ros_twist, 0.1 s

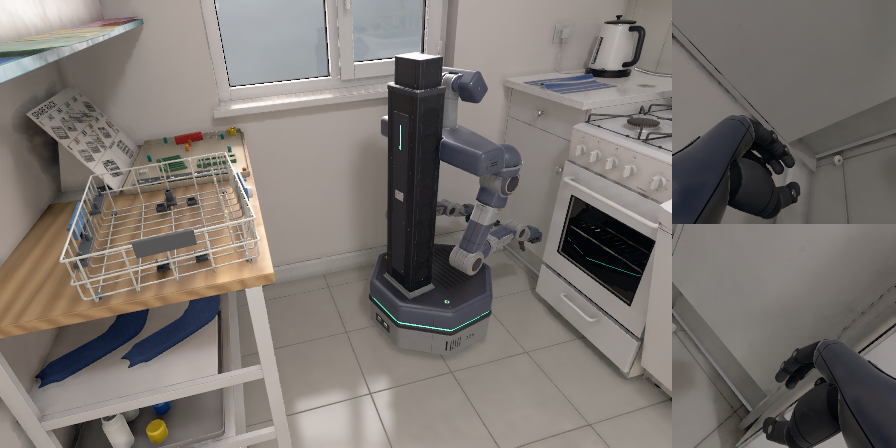R 429 -127 302, 33 6 -94, 93 16 34, 40, tips 15 19 125, 23 74 125, 6 74 125, -10 40 66, -21 39 59. L 440 193 263, 42 3 -91, -90 -8 -42, 16, tips 15 -31 124, 21 -62 125, 4 -62 125, -13 -63 121, -27 -65 109. Base. Camera -992 -1074 1328, 40 77 -50, 87 -49 -6

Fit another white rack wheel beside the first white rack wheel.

right_twist: {linear: {x: 0.000, y: 0.000, z: 0.000}, angular: {x: 0.00, y: 0.00, z: 0.00}}
right_gripper: {position: 0.040}
right_thumb: {thumb_x: 0.000, thumb_y: 0.000, thumb_z: 0.000}
right_index: {index_x: 0.000, index_y: 0.000, index_z: 0.000}
right_middle: {middle_x: 0.000, middle_y: 0.000, middle_z: 0.000}
right_ring: {ring_x: 0.000, ring_y: 0.000, ring_z: 0.000}
right_little: {little_x: 0.000, little_y: 0.000, little_z: 0.000}
left_twist: {linear: {x: 0.000, y: 0.000, z: 0.000}, angular: {x: 0.00, y: 0.00, z: 0.00}}
left_gripper: {position: 0.034}
left_thumb: {thumb_x: 0.000, thumb_y: 0.140, thumb_z: 0.020}
left_index: {index_x: -0.010, index_y: -0.152, index_z: 0.010}
left_middle: {middle_x: 0.010, middle_y: 0.120, middle_z: -0.150}
left_ring: {ring_x: 0.010, ring_y: 0.120, ring_z: -0.100}
left_little: {little_x: 0.021, little_y: 0.076, little_z: -0.030}
cmd_vel: {linear: {x: 0.000, y: 0.000}, angular: {z: 0.00}}
